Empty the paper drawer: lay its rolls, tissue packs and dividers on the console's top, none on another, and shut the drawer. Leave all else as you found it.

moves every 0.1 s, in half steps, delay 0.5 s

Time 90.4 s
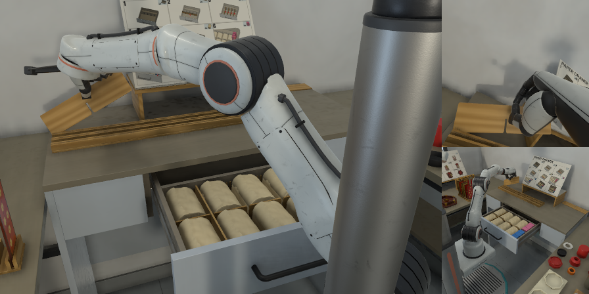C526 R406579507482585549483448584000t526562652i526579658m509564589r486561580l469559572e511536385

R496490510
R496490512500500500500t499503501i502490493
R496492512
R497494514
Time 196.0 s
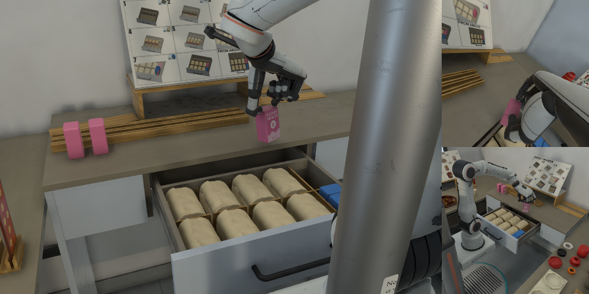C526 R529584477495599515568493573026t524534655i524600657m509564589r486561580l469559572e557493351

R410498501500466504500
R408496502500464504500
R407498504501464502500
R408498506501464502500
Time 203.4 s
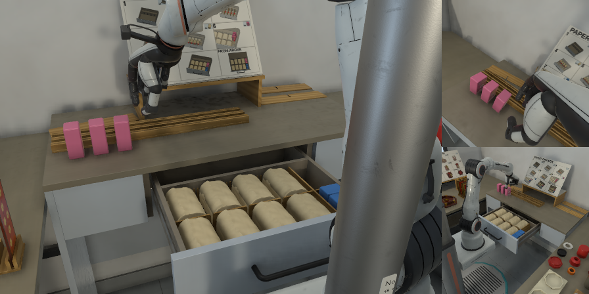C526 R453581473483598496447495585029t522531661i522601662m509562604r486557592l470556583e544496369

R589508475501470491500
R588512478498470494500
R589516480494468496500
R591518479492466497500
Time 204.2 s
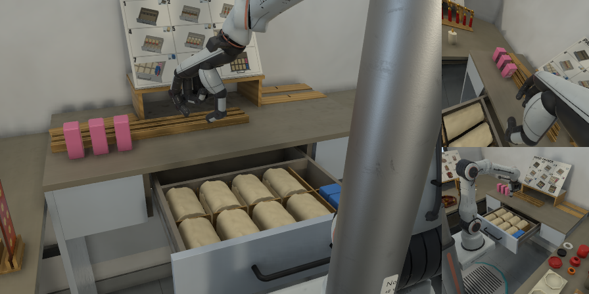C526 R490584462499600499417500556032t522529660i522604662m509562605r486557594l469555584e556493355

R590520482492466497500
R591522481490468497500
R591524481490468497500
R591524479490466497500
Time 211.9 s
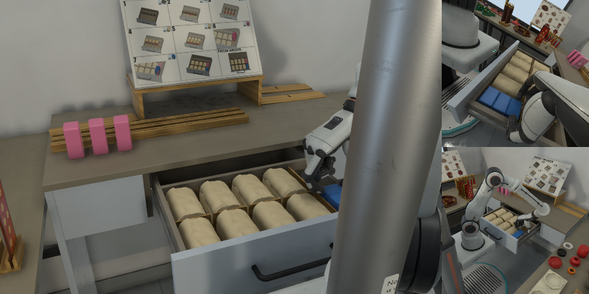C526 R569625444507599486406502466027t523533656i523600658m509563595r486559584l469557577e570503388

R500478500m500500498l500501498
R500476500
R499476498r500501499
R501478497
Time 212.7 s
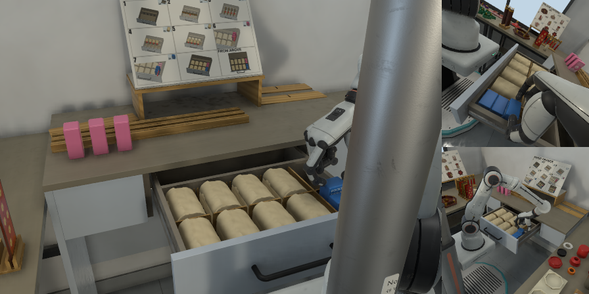C526 R569619444506599487406501465026t522534656i524599658m509564590r486561580l469559573e570502386

R500490500
R500482500
R499476498
R499470498
R499466498
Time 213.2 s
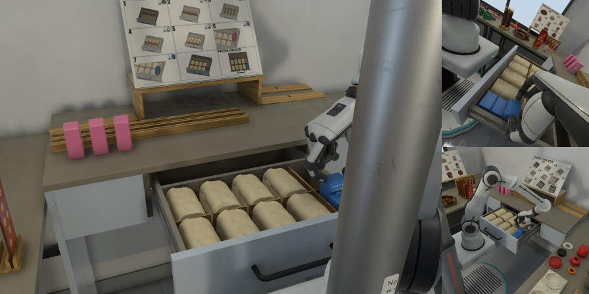C526 R569616444506599487406501465026t522534656i524599658m509564589r486561580l469559573e569501384

R499462498
R497460499500502500500
R492454501500506500500
R487448501497510499500
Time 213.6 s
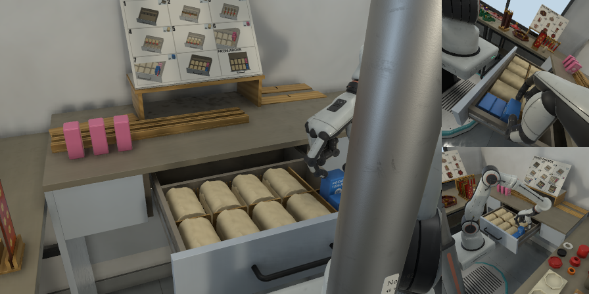C526 R569613444506599487406501465026t522534656i524599658m509564589r486561580l469559573e569500383

R486440497497512499500
R485438495498514501500
R481442501500516500500
R471452507500518500500
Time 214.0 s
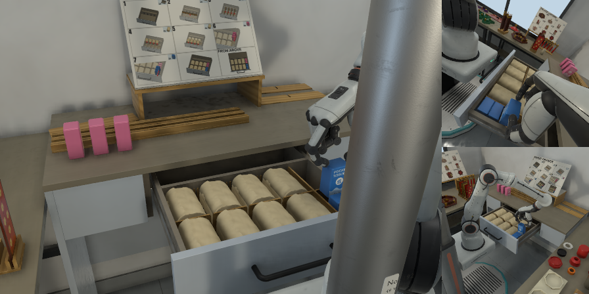C526 R569605444506599487406501466026t522534656i524599658m509564589r486561580l469559573e568499379

R450466515498524501500
R434478524500528500500
R420490532501530502500
R410498533501534502500
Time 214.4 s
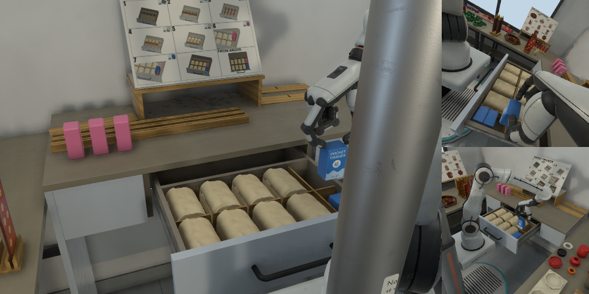C526 R566592444505599486403502474026t522534656i524599658m509564589r486561580l469559573e566497373

R408500534503536501500
R408498534505536502500
R408498534505536502500
R410498533505536502500
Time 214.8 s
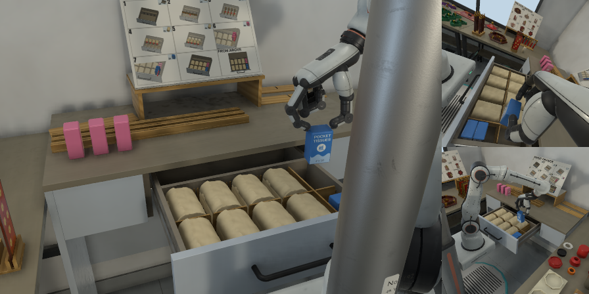C526 R556584448504599484400502491026t522534656i524599658m509564589r486561580l469559573e563495369

R408498534505536502500
R408498534505534502500
R408498534505536502500t501504499i500497499
R410500533505536502500
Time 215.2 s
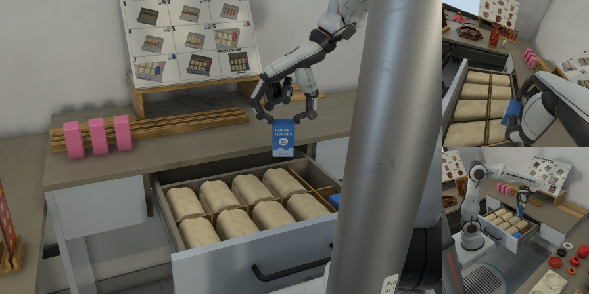C526 R536584456500599483402503517026t522534656i524599658m509564589r486561580l469559573e560495367

R408498534507536502500
R409496536507536502500
R409496536505536502500
R411500535505534502500
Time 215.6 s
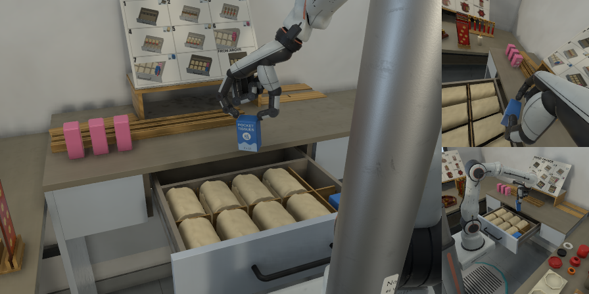C526 R515584464496598483410504542026t522534656i524599658m509564589r486561580l469559573e557494365

R410500533505534502500
R409500532505536502500
R414500528505532502500
R417498524505528502500
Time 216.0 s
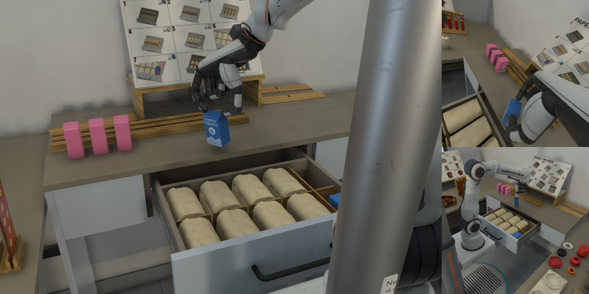C526 R495584472493599486424504565026t523534656i523599658m509564589r486561580l469559573e554495366

R429502517504522500500
R439506509504516500500
R447510502503510501500
R452510499503508501500
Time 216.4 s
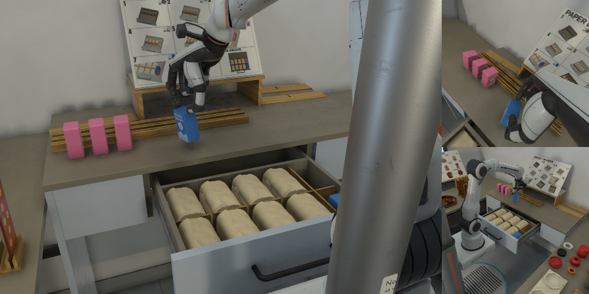C526 R475584480489599488444504583026t523534656i523599658m509564589r486561580l469559573e548496371

R459510499503506501500
R467508498503504501500
R477504496503504501500
R486500497
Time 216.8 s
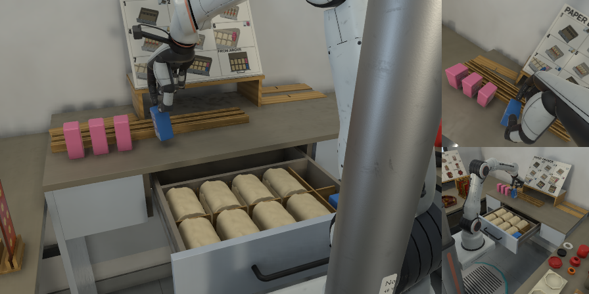C526 R459585484487599491459503591026t523534656i523599658m509564589r486561580l469559573e541499376

hold
R500498500
hold
hold
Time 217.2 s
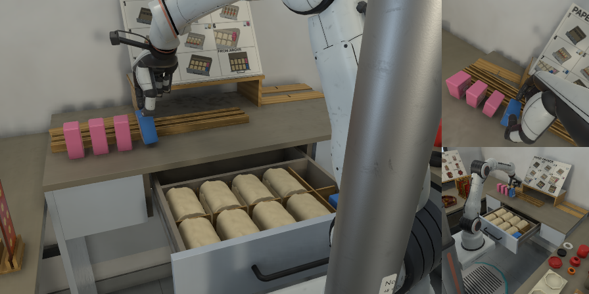C526 R449588484487599493464502593026t523534656i523599658m509564589r486561580l469559573e536501379

hold
hold
R504498499t500504498
hold
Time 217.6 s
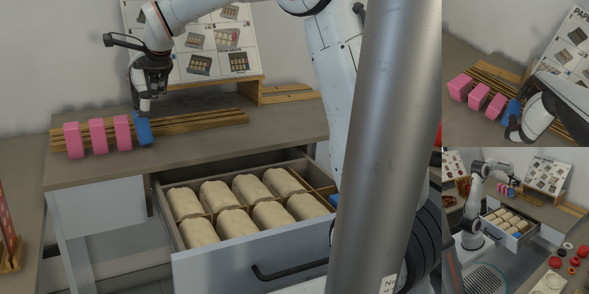C526 R447588484487599494465501594026t523534656i523599658m509564589r486561580l469559573e535501379

hold
R504496499t501505498i501495497
hold
hold
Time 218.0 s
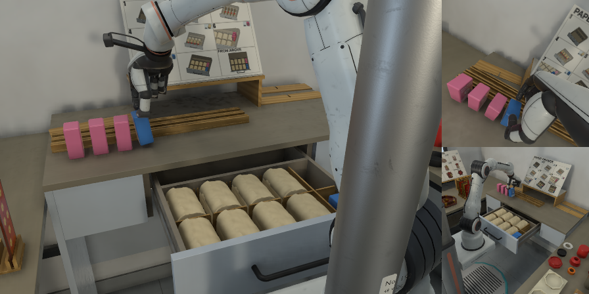C526 R447588484486599494465501594026t523534656i523599658m509564589r486561580l469559573e535501379

R503502497503500507500t500507498i501493498
R507504495505500513500
R509504494507500517500
R507502497507500517500
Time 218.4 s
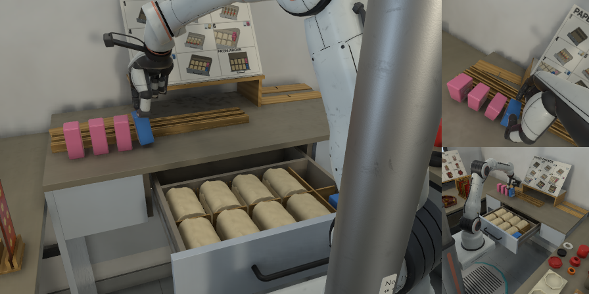C526 R447588484486599494465501594026t523534655i523600658m509564589r486561580l469559573e535501379

R508502499
R504500499501500504500
R501498497
hold
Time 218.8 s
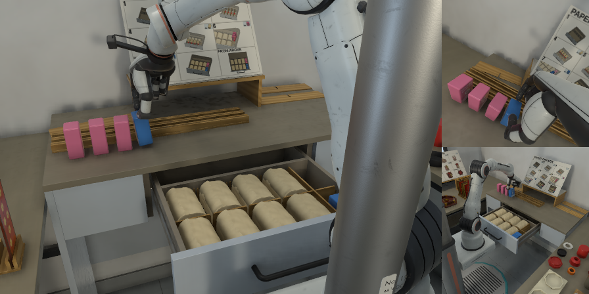C526 R447589483482598495465498594026t524534655i523600657m509564589r486561580l469559573e537500377

hold
hold
R504500499
R504502499
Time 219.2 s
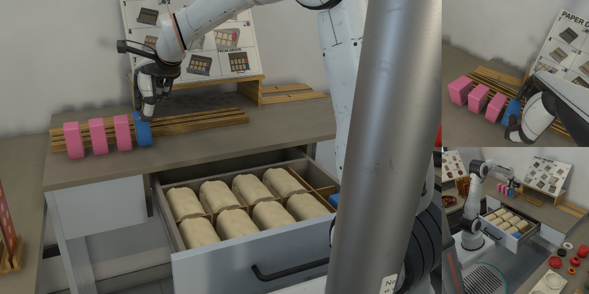C526 R448589483474597499465492593026t523534655i523600657m509564589r486561580l469559573e539499375

R504504499
R504504499
R502498499
R501496497
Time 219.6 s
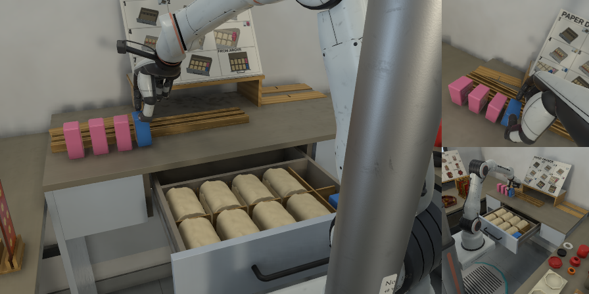C526 R448589483474597499465492593026t523534655i523600657m509564589r486561580l469559573e539499375

hold
hold
hold
hold
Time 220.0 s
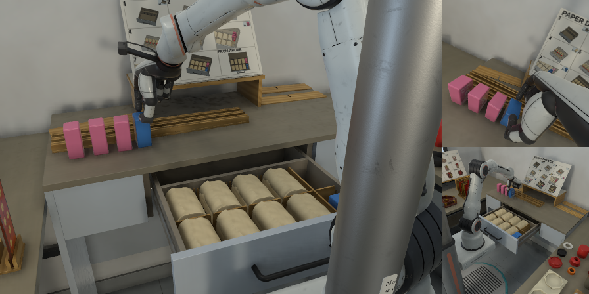C526 R448590483474597499465492593026t523534655i523600657m509564589r486561580l469559573e539499376

R502496499t500506498i501494498
R504494499t500503499i501497499
R504490499t500499500i500500501
R502486499i499501503
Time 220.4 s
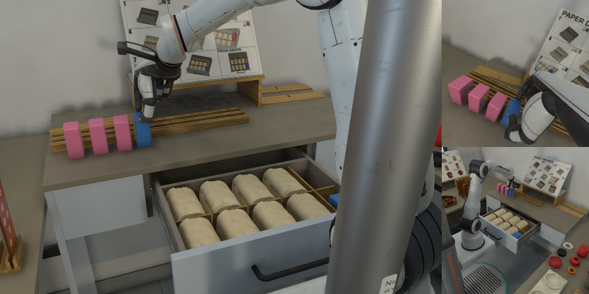C526 R448590483474597499465492593026t523534655i523600657m509564589r486561580l469559573e539499376

R502482499t500498500i499502504
R502476499t499495505i499505509m500499504r500499502l500499502
R502462499t496494508i499505507m500498509r500500505l500500504
R501454497i499503503m500498510r500498505l501499505
R503466497t497499503m500500509r500497509l502496506
